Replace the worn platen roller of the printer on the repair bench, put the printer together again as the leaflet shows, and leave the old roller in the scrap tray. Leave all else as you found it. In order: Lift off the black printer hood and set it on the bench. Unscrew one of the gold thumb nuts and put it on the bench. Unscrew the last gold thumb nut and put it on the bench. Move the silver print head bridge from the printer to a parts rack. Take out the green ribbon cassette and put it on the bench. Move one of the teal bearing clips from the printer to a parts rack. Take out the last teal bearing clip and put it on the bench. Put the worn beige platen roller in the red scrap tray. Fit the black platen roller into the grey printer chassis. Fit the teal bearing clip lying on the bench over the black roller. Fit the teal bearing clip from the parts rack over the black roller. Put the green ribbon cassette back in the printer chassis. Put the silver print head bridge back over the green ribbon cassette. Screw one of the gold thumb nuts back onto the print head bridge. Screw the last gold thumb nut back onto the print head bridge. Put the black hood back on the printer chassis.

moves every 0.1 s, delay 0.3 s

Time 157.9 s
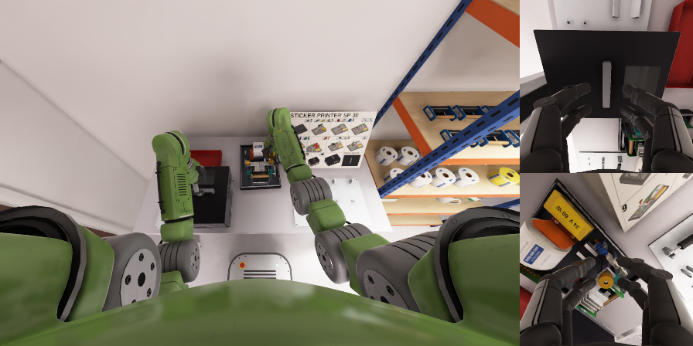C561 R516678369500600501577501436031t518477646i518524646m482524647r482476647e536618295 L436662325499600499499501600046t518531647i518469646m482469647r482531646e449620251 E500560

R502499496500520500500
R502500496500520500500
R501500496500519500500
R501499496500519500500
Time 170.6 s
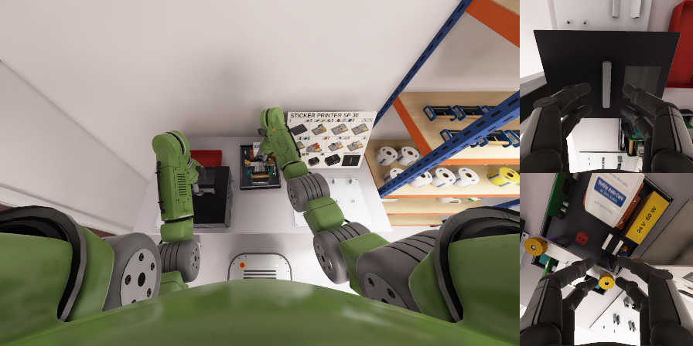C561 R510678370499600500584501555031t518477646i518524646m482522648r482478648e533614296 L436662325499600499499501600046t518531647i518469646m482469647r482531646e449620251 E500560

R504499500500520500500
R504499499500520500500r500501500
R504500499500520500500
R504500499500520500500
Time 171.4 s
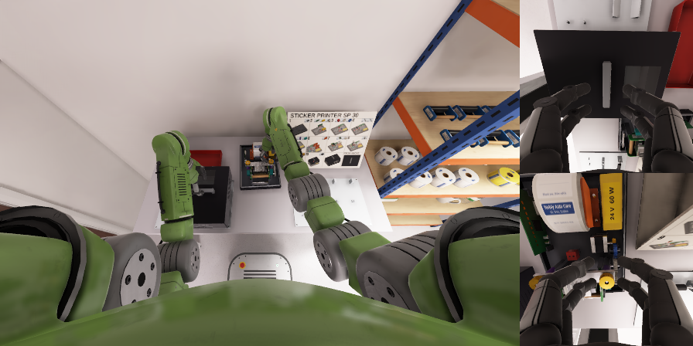C561 R513677370499600501600501500032t518476646i518524646m482524647r482476647e534616296 L436662325499600499499501600046t518531647i518469646m482469647r482531646e449620251 E500560

R504499498500520501500
R503500498500520501500
R503499498500520500500
R503499497500520500500
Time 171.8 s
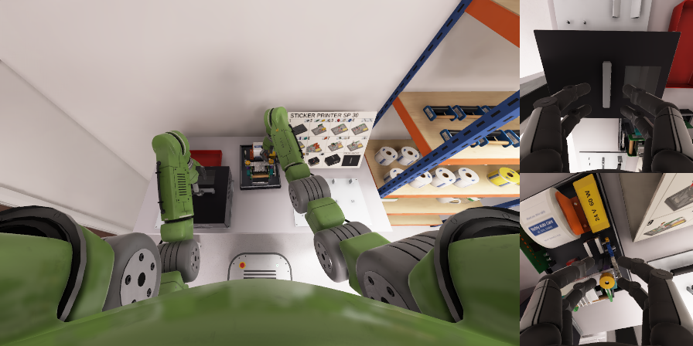C561 R514678370499600502596501471032t518476646i518524646m482524647r482476647e535617296 L436662325499600499499501600046t518531647i518469646m482469647r482531646e449620251 E500560

R503499497500520500500
R503500497500520500500
R503500497500520500500
R503499497500519500500
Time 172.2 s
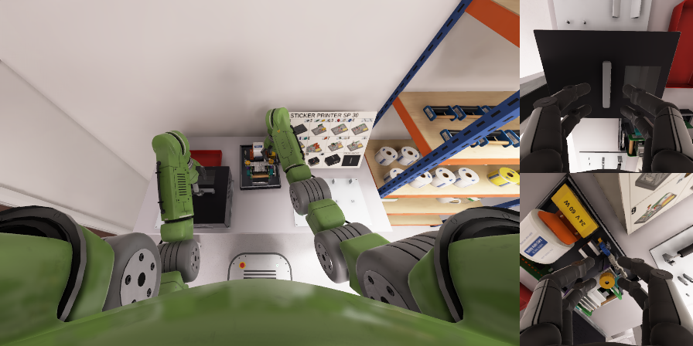C561 R515678369499600502584502445032t518476646i518524646m482524647r482476647e535618295 L436662325499600499499501600046t518531647i518469646m482469647r482531646e449620251 E500560

R503499496500519500500
R502499495500520500500
R502499496500520500500
R502499497500520500500
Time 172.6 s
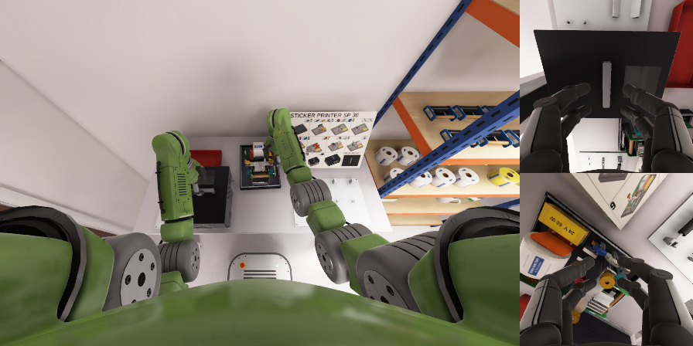C561 R516678369500600502565502424032t518476646i518524646m482524647r482476647e536619294 L436662325499600499499501600046t518531647i518469646m482469647r482531646e449620251 E500560

R502499497500520500500
R502499496499520500500
R501499495499520500500
R501499496500520500500
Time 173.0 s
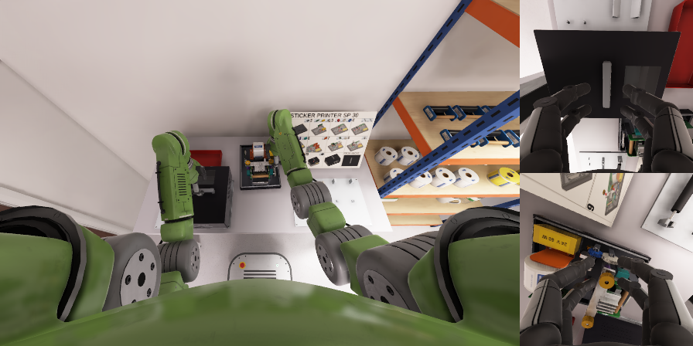C561 R516677368500600502540502409032t518476646i518524646m482524647r482476647e536621293 L436662325499600499499501600046t518531647i518469646m482469647r482531646e449620251 E500560

R501499495500520500500
R501499495500520500500
R501499495500520500500
R500500496500520500500
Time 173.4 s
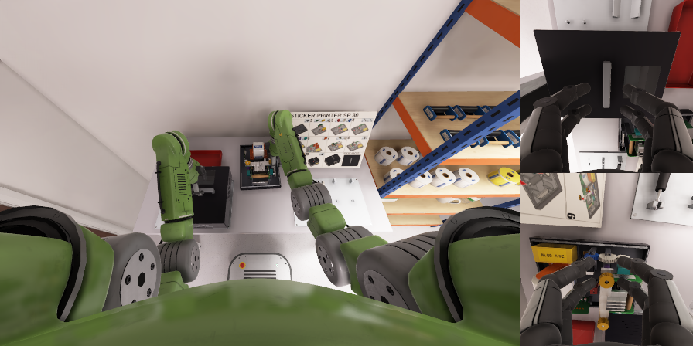C561 R517677367501600501513501401032t518476646i518524646m482524647r482476647e537622292 L436662325499600499499501600046t518531647i518469646m482469647r482531646e449620251 E500560

R500499496500520500500
R499499496500520500500
R499500496500520500500
R499500496500520500500
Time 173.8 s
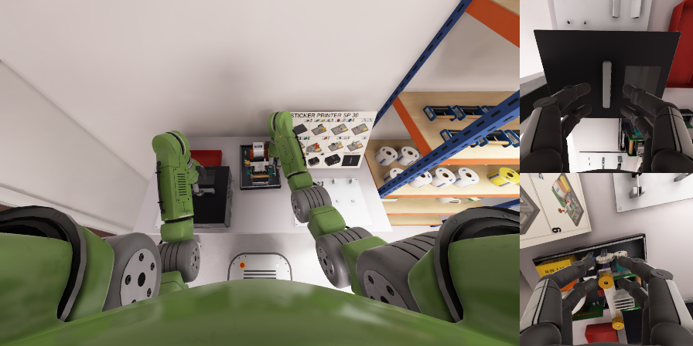C561 R517677365501600501484501401032t518476646i518524646m482524647r482476647e537623291 L436662325499600499499501600046t518531647i518469646m482469647r482531646e449620251 E500560

R499500496500519501500
R499500497500519501500
R499499497500520500500
R498499496500520500500
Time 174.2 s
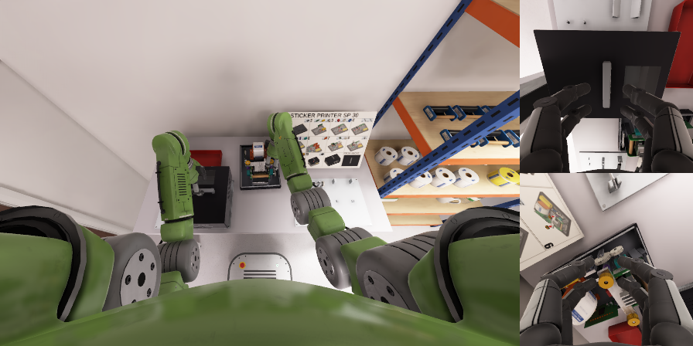C561 R516678364501600501456501410032t518476646i518524646m482524647r482476647e537625290 L436662325499600499499501600046t518531647i518469646m482469647r482531646e449620251 E500560

R498499496500520500500
R498499497500520500500
R498499497500520500500
R498499497500520500500
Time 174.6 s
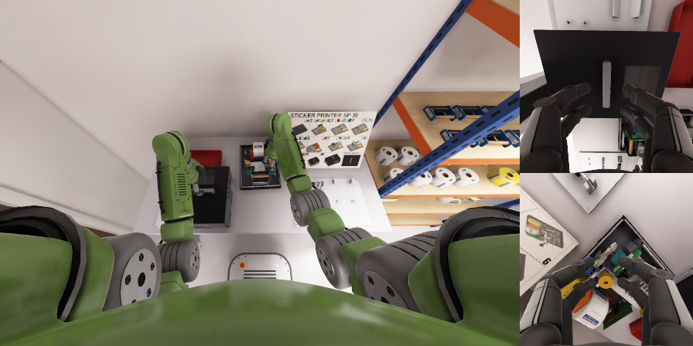C561 R515678363501600500433501426032t518476646i518524646m482524647r482476647e537626289 L436662325499600499499501600046t518531647i518469646m482469647r482531646e449620251 E500560

R498499497500520500500
R498499497500520500500
R498500497500520500500
R498499498500520501500
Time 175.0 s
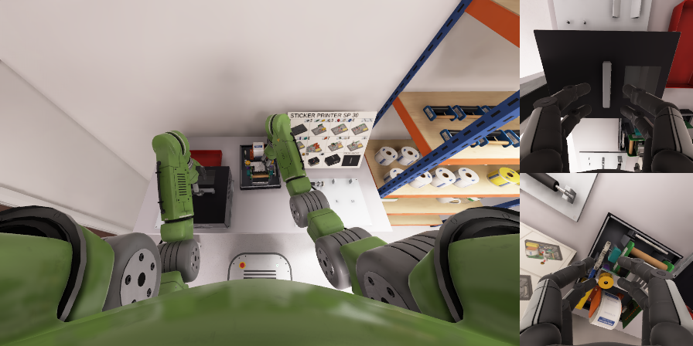C561 R515677362501600500414501448032t518476646i518524646m482524647r482476647e536627288 L436662325499600499499501600046t518531647i518469646m482469647r482531646e449620251 E500560

R497499499500520501500
R498500499500518500500
R499500499500512500500
hold
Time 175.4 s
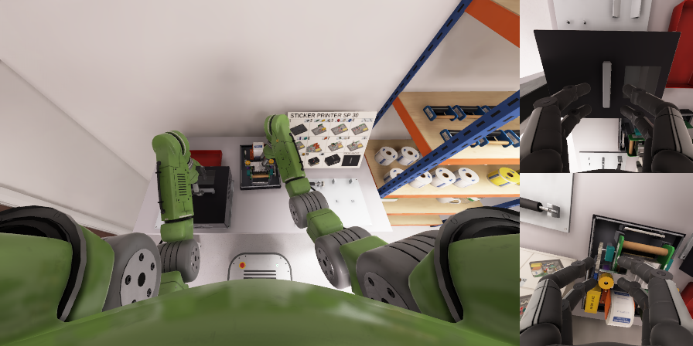C561 R513677362500600500403500475032t518476646i518524646m482524647r482476647e536627288 L436662325499600499499501600046t518531647i518469646m482469647r482531646e449620251 E500560

hold
hold
hold
hold
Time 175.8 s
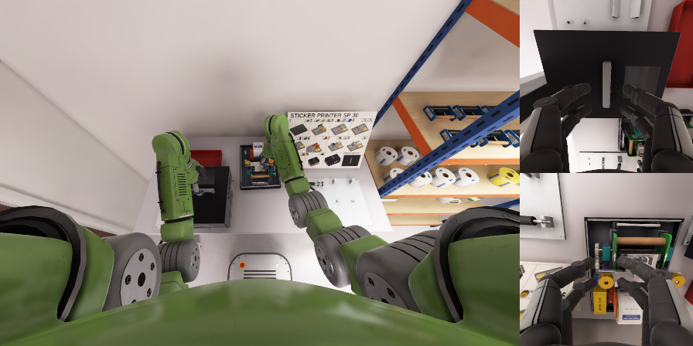C561 R513677362500600500401500489032t518476646i518524646m482524647r482476647e536628288 L436662325499600499499501600046t518531647i518469646m482469647r482531646e449620251 E500560

R500500499
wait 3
R501501499
R501502499
R501502499499500499500
hold
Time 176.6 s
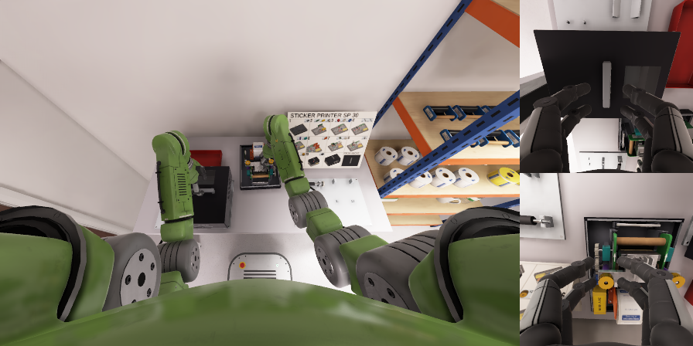C561 R513678362500600500401500489032t518476646i518524646m482524647r482476647e536628288 L436662325499600499499501600046t518531647i518469646m482469647r482531646e449620251 E500560

R500500499
hold
hold
hold
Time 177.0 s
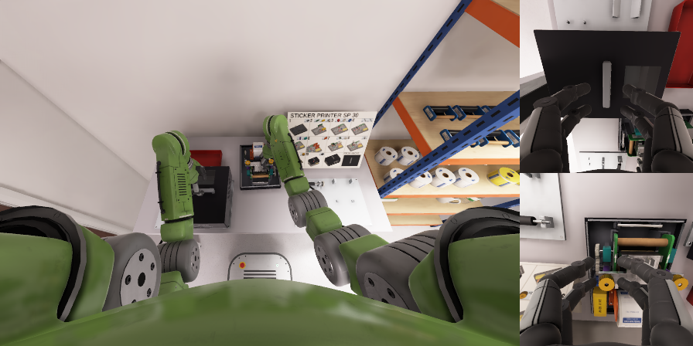C561 R513679362501600499401501489032t518476646i518524646m482524647r482476647e535627289 L436662325499600499499501600046t518531647i518469646m482469647r482531646e449620251 E500560

Rm500494501r500507500
hold
Rm500493500r500507500
Rm500492499r500508499
Rm500491498r500508499
Rr500509499
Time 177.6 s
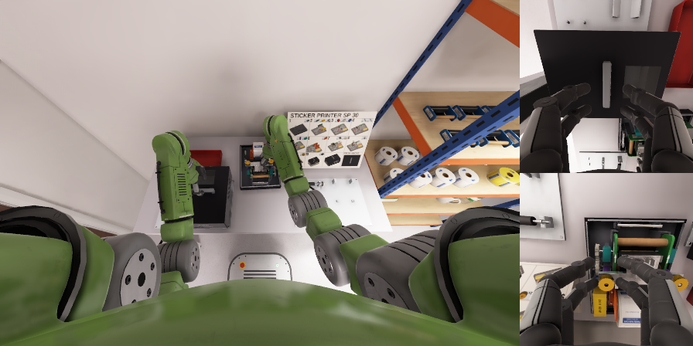C561 R513679362501600499401501489032t518476646i518524646m482521647r482480647e535627289 L436662325499600499499501600046t518531647i518469646m482469647r482531646e449620251 E500560

Rr500510498
Rr500512496
hold
Rr500512496
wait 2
R500499498500495500500
R502500499500488500500
R503500499500482501500
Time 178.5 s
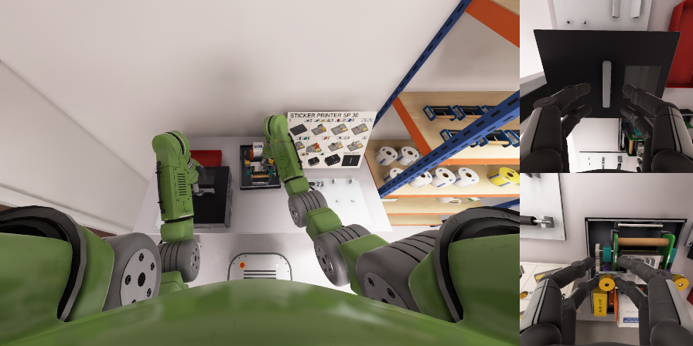C561 R513679362501600499401501489032t518476646i518524646m482519648r482482648e535627289 L436662325499600499499501600046t518531647i518469646m482469647r482531646e449620251 E500560

R503499500500480501500
R502499500500479500500
R502500500500479500500
R502500500500480500500
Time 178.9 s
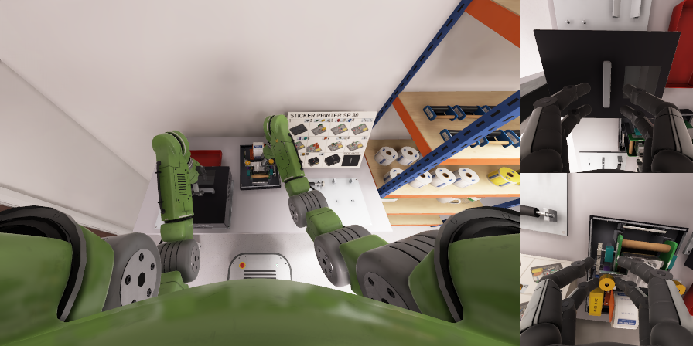C561 R514679362501600499403501475032t518476646i518524646m482519648r482482648e536627288 L436662325499600499499501600046t518531647i518469646m482469647r482531646e449620251 E500560

R502500501500480500500
R502500501500479500500
R502500501500479500500
R502500501500480500500
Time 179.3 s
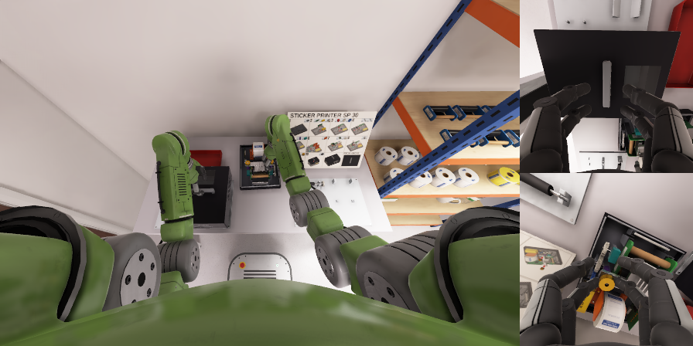C561 R514679362501600499414501449032t518476646i518524646m482518648r482482648e536627289 L436662325499600499499501600046t518531647i518469646m482469647r482531646e449620251 E500560

R502499501500480500500
R502499501500480500500
R502500501500479500500
R501499501500480500500
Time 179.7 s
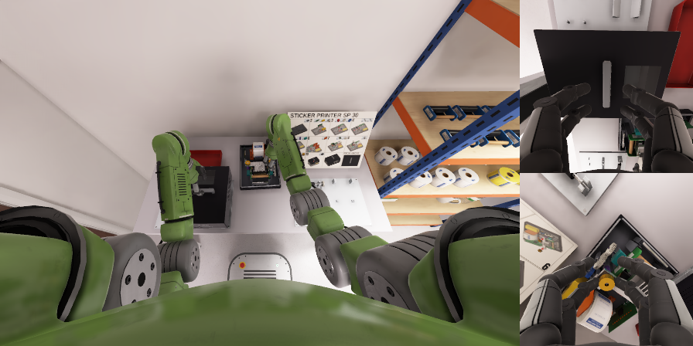C561 R515679363501600500433501426032t518476646i518524646m482518648r482482648e536626290 L436662325499600499499501600046t518531647i518469646m482469647r482531646e449620251 E500560

R501499501500480500500
R501499501500480500500
R501499501500480500500
R501499502500480500500
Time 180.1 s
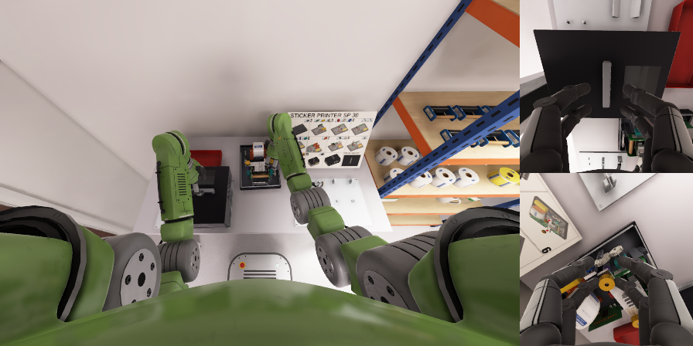C561 R516679364502600500457500410032t518476646i518524646m482518648r482482648e536625290 L436662325499600499499501600046t518531647i518469646m482469647r482531646e449620251 E500560

R500500502500480501500
R500500502501480501500
R500499502501479500500
R500499502500479500500
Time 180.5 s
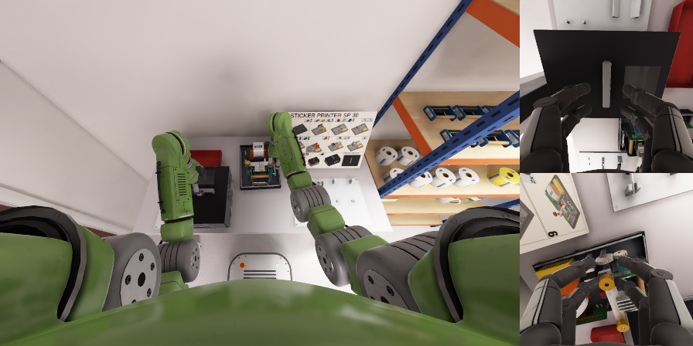C561 R517679365502600500484500401032t518476646i518524646m482518648r482482648e536623291 L436662325499600499499501600046t518531647i518469646m482469647r482531646e449620251 E500560

R500500502500480500500
R500500502500480500500
R500500501500480500500
R499500501500480500500
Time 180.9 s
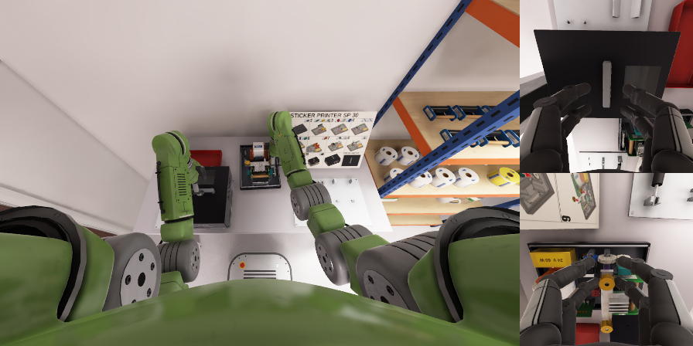C561 R517679367501600501513500401032t518476646i518524646m482519648r482483648e536622292 L436662325499600499499501600046t518531647i518469646m482469647r482531646e449620251 E500560

R499500501500480500500
R499499501501480500500
R499499501501480500500
R499499501500480500500
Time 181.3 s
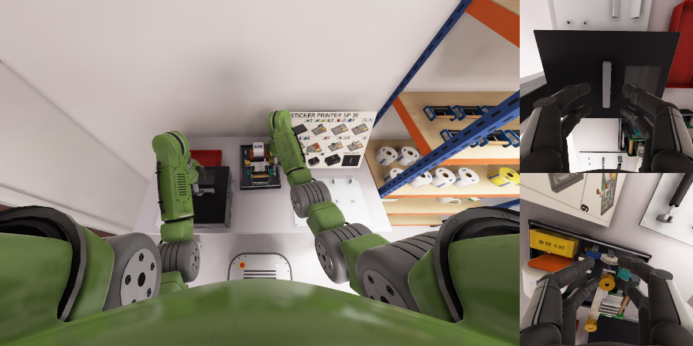C561 R516679368501600500541500409032t518476646i518524646m482519648r482483648e536621294 L436662325499600499499501600046t518531647i518469646m482469647r482531646e449620251 E500560

R498500501500480500500
R498500501500480500500
R498499501500480500500
R498499501500480500500
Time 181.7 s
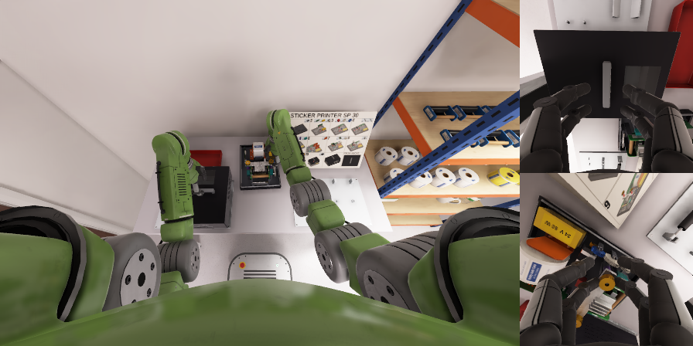C561 R516679369500600501565500424032t518476646i518524646m482519648r482483648e536620294 L436662325499600499499501600046t518531647i518469646m482469647r482531646e449620251 E500560

R499499500500480500500
R499499500500480501500
R498499500501480501500
R498499500501480500500
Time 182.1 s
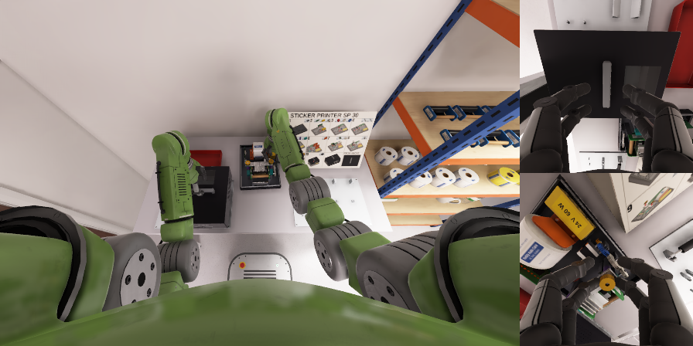C561 R515679370500600501584500446032t518476646i518524646m482519648r482483648e535618296 L436662325499600499499501600046t518531647i518469646m482469647r482531646e449620251 E500560

R498499500500480500500
R498499500500480500500
R498500500500480500500
R498500499500480500500
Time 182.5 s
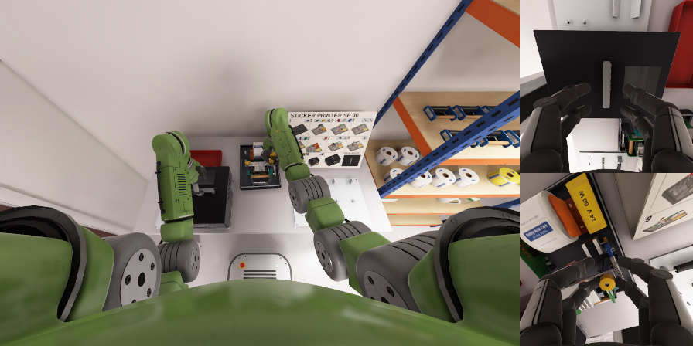C561 R514679370500600501596501472032t518476646i518524646m482519648r482483648e535617296 L436662325499600499499501600046t518531647i518469646m482469647r482531646e449620251 E500560

R498500499500480500500
R498500499500480500500
R498500499500480500500
R498499499501480501500
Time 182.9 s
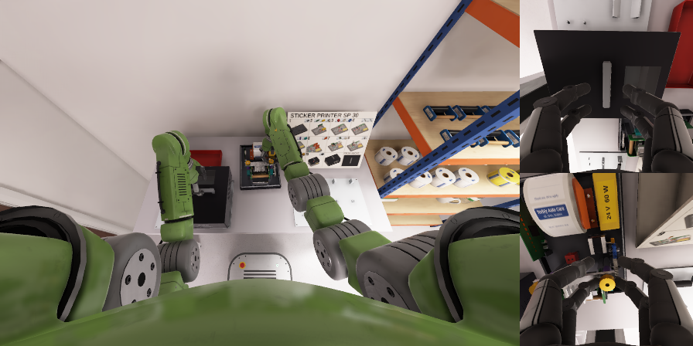C561 R513679370500600500600500500032t518476646i518524646m482519648r482483648e534616297 L436662325499600499499501600046t518531647i518469646m482469647r482531646e449620251 E500560

R498500498501480501500
R498500498500480500500
R498500498500479500500
R498500498500479500500
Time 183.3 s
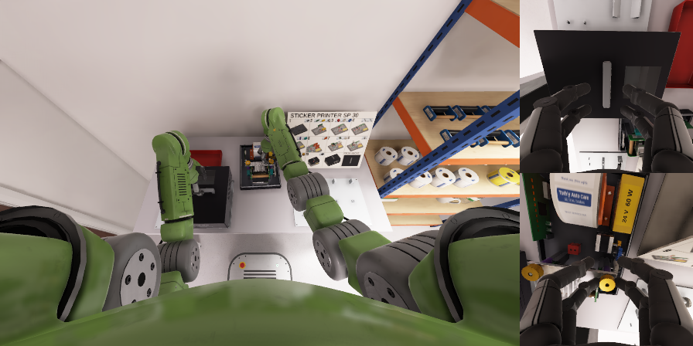C561 R511679370499600500596501528032t518476646i518524646m482519648r482483648e533615297 L436662325499600499499501600046t518531647i518469646m482469647r482531646e449620251 E500560

R499500498500480500500
R499500497500480500500
R499500497500480500500
R499500498500484500500
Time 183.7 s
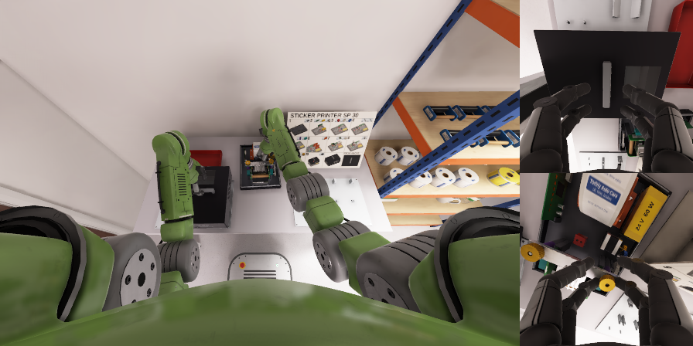C561 R510679370499600500584501555032t518476646i518524646m482519648r482483648e533615296 L436662325499600499499501600046t518531647i518469646m482469647r482531646e449620251 E500560

hold
R501500499
hold
hold
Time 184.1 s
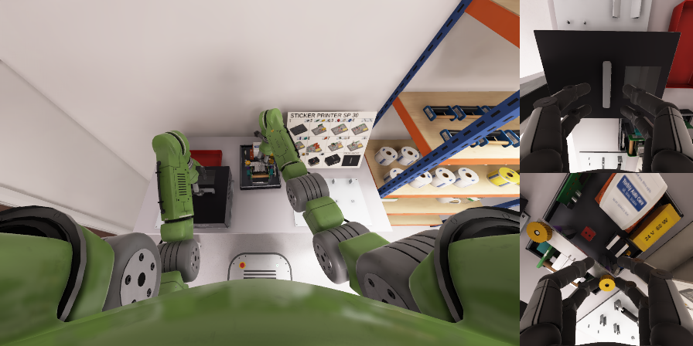C561 R509679369499600500566501575032t518476646i518524646m482519648r482483648e532614296 L436662325499600499499501600046t518531647i518469646m482469647r482531646e449620251 E500560

R501499499
R502498499
R501497500
R501497500
R501497499
R501497499
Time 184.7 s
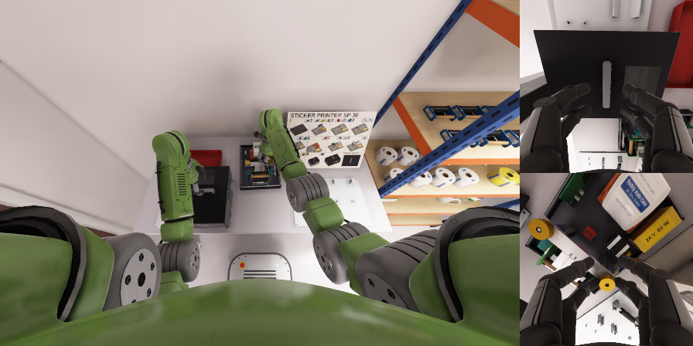C561 R509679369499600499565501576032t518476646i518524646m482519648r482483648e533614296 L436662325499600499499501600046t518531647i518469646m482469647r482531646e449620251 E500560

hold
hold
Rm500496499r500506498
R501498499500499501500m500501500r500501500
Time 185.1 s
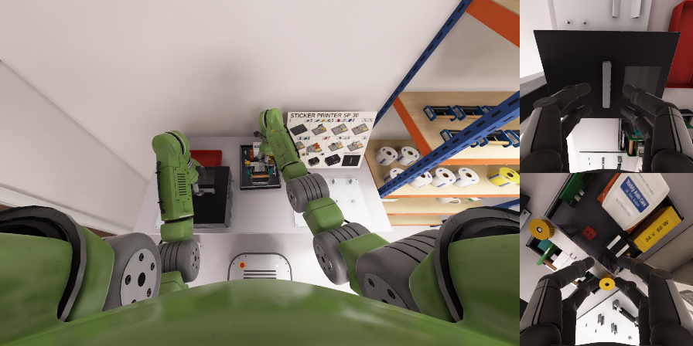C561 R509678369499600500565501576032t518476646i518524646m482519648r482483648e533614295 L436662325499600499499501600046t518531647i518469646m482469647r482531646e449620251 E500560

Rt500499500i500501500r500499500
Rt500498500i500502500m500502500r500499500
R501499499501505500500r500499499
R502500500500512500500t500501500i500499500
R503500501500518500500t500503500
R503500501500520500500
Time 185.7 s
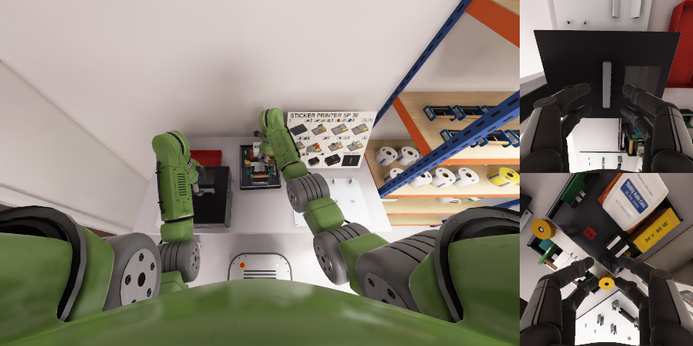C561 R509678369498600500565501576034t518475646i518525646m482520648r482481649e533614295 L436662325499600499499501600046t518531647i518469646m482469647r482531646e449620251 E500560

R503500501500520500500
R503500500500520500500
R504499500500520500500
R504499500500520500500
